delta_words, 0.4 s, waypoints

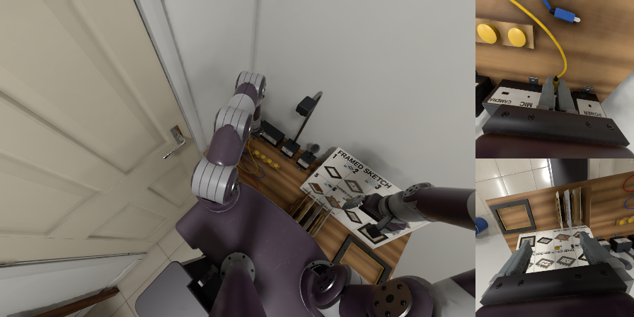R 403 595 81, 0 100 0, -74 0 67, 94. L 103 874 580, 14 98 16, -73 0 68, 10. Base. Camera 928, 0 90 44, 100 0 0

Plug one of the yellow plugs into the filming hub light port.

R right 0 tipaway 0 L right 6 away 9 tipaway 0 close 10 B500500500
